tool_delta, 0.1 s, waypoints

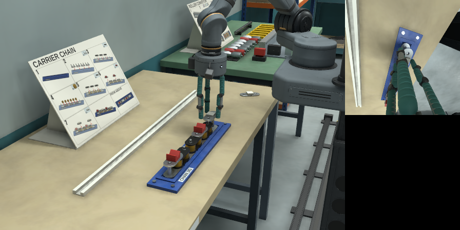R 120 547 1330, 0 100 0, 81 0 58, 49. Base. Camera 1471, 0 39 92, 100 0 0

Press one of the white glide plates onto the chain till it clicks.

R500499507500500499491 B500500500
